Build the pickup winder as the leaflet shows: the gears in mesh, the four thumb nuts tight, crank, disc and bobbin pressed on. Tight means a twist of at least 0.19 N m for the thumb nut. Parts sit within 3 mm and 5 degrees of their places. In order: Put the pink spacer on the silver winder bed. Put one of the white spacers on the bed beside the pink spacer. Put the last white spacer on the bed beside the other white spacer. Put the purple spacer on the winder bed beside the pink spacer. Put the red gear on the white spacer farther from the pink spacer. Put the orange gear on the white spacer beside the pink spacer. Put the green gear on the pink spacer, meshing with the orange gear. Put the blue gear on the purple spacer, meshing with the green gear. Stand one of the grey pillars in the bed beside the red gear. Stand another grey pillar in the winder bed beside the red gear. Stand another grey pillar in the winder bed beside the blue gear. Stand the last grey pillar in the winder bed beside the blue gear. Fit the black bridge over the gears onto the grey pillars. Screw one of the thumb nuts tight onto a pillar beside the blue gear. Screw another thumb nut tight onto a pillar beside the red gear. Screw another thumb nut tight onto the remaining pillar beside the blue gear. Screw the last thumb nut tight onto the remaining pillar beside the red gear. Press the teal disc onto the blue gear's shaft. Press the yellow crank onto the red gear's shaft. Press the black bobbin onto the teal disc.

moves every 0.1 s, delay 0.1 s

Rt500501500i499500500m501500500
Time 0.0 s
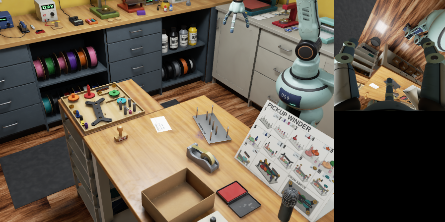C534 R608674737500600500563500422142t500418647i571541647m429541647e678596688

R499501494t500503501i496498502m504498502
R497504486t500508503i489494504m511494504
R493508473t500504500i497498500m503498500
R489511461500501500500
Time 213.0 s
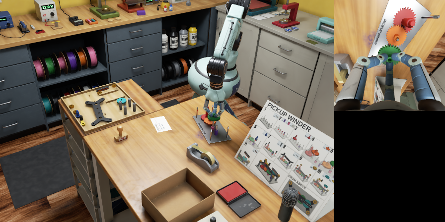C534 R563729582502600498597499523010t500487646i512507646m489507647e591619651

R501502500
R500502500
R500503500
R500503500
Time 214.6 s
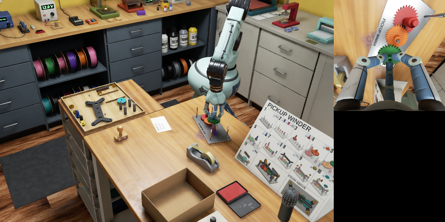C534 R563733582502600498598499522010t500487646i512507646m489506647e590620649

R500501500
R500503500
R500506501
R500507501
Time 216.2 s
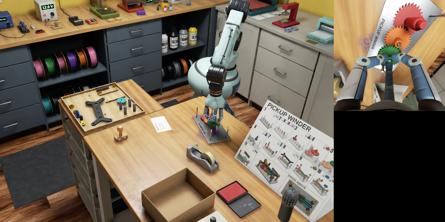C534 R563738582502600498598499522010t500488646i512508646m488506647e590623647

Rt499510494i485492491
Rt499510494
Rt499510494
Rt499510495
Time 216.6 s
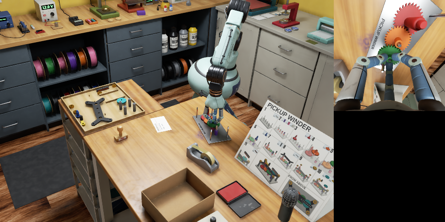C534 R563739582502600498598499522010t500487646i512508646m489506647e590623647

Rt499510495
Rt499510495
R501501500t499510495
Rt499510495
R500501500t499510495m519492488
R500501500t499511495
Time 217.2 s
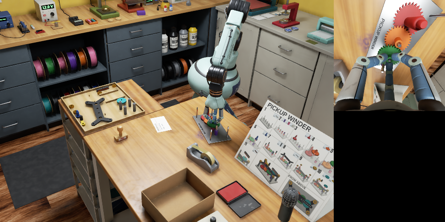C534 R563739582502600498598499522010t500487646i512507646m489506647e590623647

R500502500t499511495
R500502500t499511495m519492489
R500502499t499511495
Rt499511495
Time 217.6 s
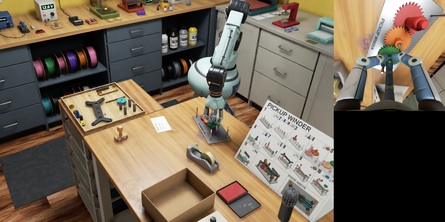C534 R563740582502600498598499522010t500487646i512507646m489506646e590623646

R500500500t499511495
Rt499510495
Rt499510495
Rt499510495
Rt499511495
Rt499508496i488494494m514494492
Rt500503499i496498498m505498498
Rt500499500i501501500m499500500
Rt500497500i503502500m497501500
Rt500495500i504502500m496502500
Rt500493500i506503500m494504500
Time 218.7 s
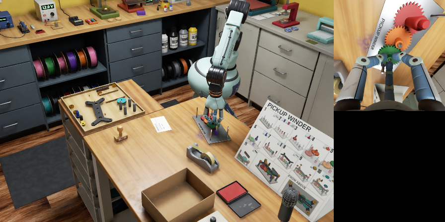C534 R563740582502600498598499522014t500486647i514508646m487507647e590623646

Ri503502500
Rt500497500m497502500
hold
hold
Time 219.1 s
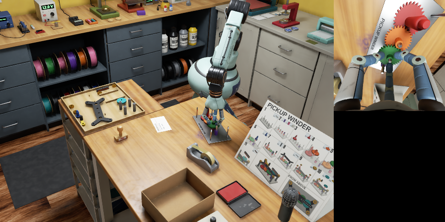C534 R563740582502600498598499522026t500479647i518511646m481511647e590623646

R500491500
R500481501
R500477501501501500500
R501476501502503500500
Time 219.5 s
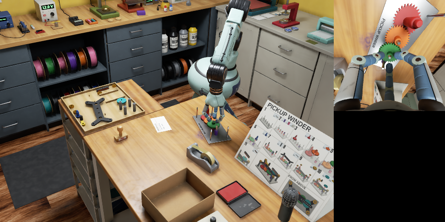C534 R563735582502600498598499522026t500479646i518511646m481511647e590621648

R501475499502504501500
R500475499502503501500
R500480500501502501500
R499486499501502500500
